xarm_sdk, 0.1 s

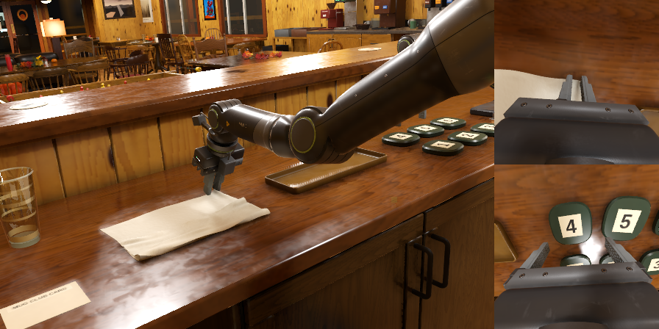R 677 -371 76, 0 0 -100, 0 -100 0, 110. L 768 274 16, 43 1 -90, 2 -100 0, 16. Camera -162 820 422, 78 -55 -31, -59 -80 -7
right.set_servo_cartesian([676.7, -371.1, 75.7, 180.0, 0.1, 0.0])
right.set_gripper_position(850)
left.set_servo_cartesian([767.7, 274.2, 16.4, -179.9, -25.5, 1.1])
left.set_gripper_position(125)

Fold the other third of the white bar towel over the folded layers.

right.set_servo_cartesian([676.9, -371.3, 75.3, 180.0, 0.1, -0.1])
left.set_servo_cartesian([766.5, 275.9, 12.3, -180.2, -25.1, 1.2])
left.set_gripper_position(63)
